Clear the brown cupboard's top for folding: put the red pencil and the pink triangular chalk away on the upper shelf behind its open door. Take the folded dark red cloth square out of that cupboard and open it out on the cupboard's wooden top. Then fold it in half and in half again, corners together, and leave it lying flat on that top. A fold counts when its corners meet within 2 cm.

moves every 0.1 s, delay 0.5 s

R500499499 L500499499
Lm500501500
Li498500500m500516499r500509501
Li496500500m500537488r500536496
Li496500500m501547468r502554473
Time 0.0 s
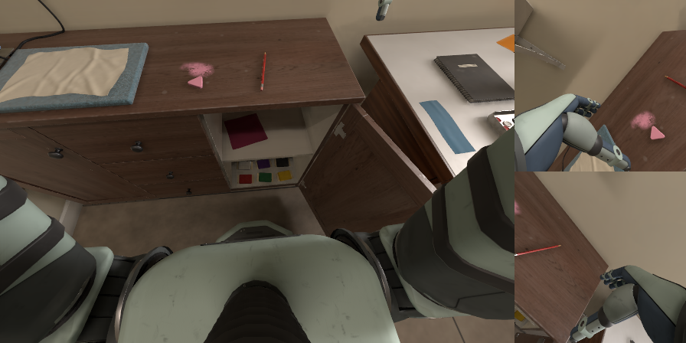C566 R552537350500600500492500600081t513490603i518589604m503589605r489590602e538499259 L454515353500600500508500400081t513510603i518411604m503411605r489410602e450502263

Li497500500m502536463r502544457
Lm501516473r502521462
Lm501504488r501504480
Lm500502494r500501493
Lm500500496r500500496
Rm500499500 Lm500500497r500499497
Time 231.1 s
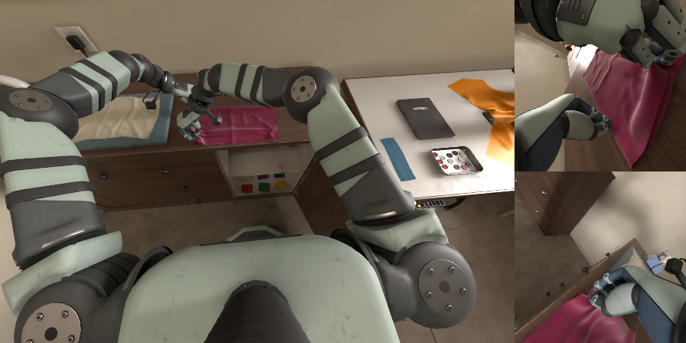C566 R446623341500600500403500475000t514537602i520548605m505546604r491536547e524553307 L442622373498599517401500489000t512462604i519459605m505459605r491466553e412553296

hold
Lt501492497i498505498m500504498r500500499
Lt501487495i498508497m499507496r500500498
Lr500500498
Lt501492497i498506498m500505498r500500498
Lm500504498r500499498
Lt501494498i498504499
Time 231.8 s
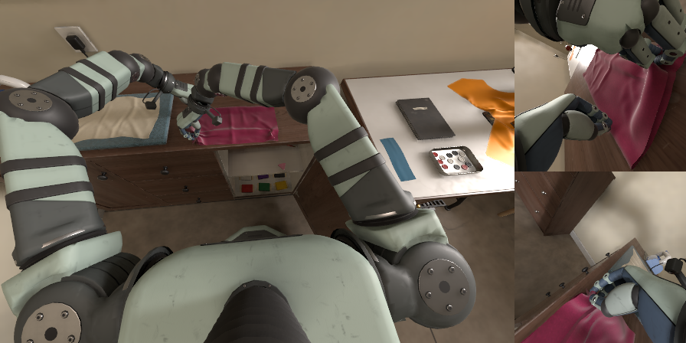C566 R446623341500600500403500475000t514537602i520548605m505546604r491536547e524553307 L442622373498599517401500489000t513461604i520458605m505459605r492465553e412553296

Lt500497498i499504498m500503498
L500499498500499500500t500500499i500501499m500500499r500501501
L500499498499499500500t500501500m501500500r500501504
L498498498498498500500t500505500i500496500m500495500r500502506
L498499497497497500500t500503501m501498501r500501505
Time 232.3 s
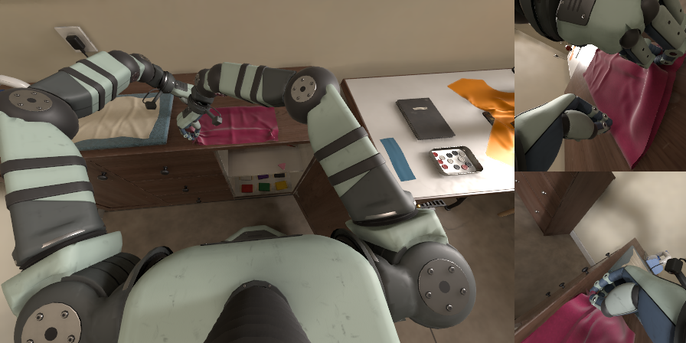C566 R446623341500600500403500475000t514537602i520548605m505546604r491536547e524553307 L442622373498599517401500489000t513460604i520458606m505459605r491465550e412553296

L497499497497496499500t500506500i500498499m500495500
L497498497497496499500t501502500i500496500m500499500
L497498497497497499500t501504500i500495500m500496500
L497498496496497500500t501507500i500491500m500494500
L497501495497497500500t500510500i500489500m500491500
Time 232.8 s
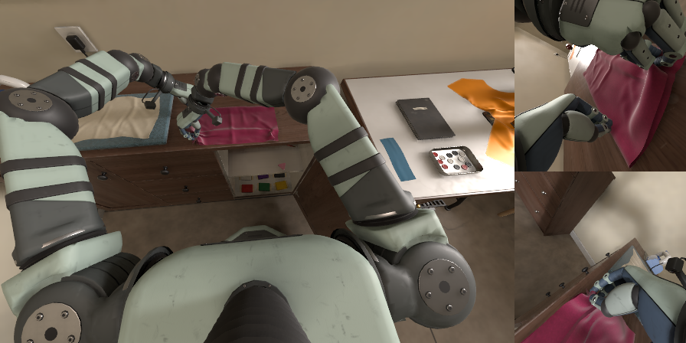C566 R446623341500600500403500475000t514537602i520548605m505546604r491536547e524553307 L441622373498599515401500486000t512463604i520459605m505457605r492466554e412553296

L498502494498497500500t500511500i500488500m500489500
L498506493t500512500i500488500m500488500
L498508493i500491500m500491500
L499510495499500500500
L500509497
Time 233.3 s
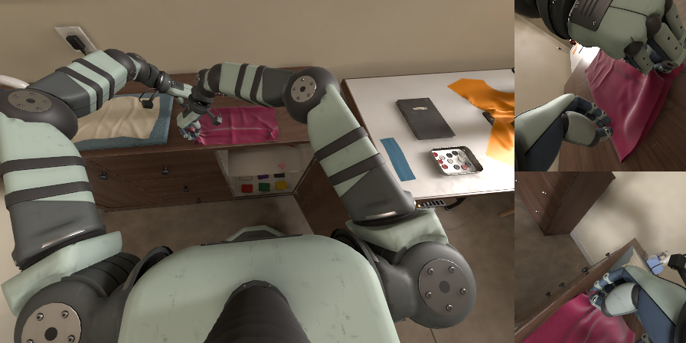C566 R446623341500600500403500475000t514537602i520548605m505546604r491536547e524553307 L439622372499600508402500480006t513470604i520452605m505451605r492466556e412553296

L501507498500500500500
L501505499
L501502499
hold
hold
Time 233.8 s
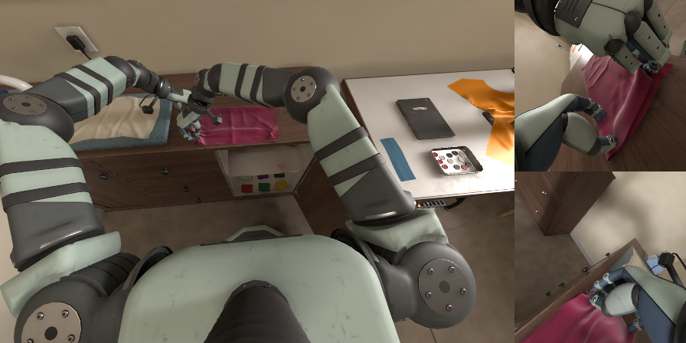C566 R446623341500600500403500475000t514537602i520548605m505546604r491536547e524553307 L438626369499600506402500478033t512483604i520437605m505437605r492466556e409554295

hold
L501501498
L501502498
L501503499
Lt500501501
Li501499501
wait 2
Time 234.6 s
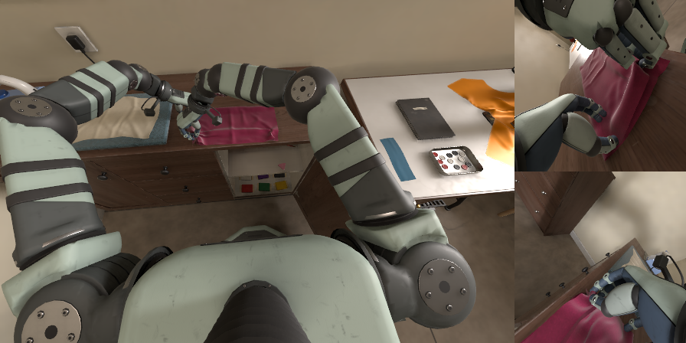C566 R446623341500600500403500475000t514537602i520548605m505546604r491536547e524553307 L438628369499600507402501478034t512484604i520437605m505437605r492466556e409556295

L500504498
Lt500498500i500501500m500501500
L501504498t500496499i500502500
L502503499t500491498i499504499m500504499r500500498
L503503499t501485496i499508498m500507498
L503503499t501483495i499509498m500508497r500500497
L503502499t501486497i499508499m500507499
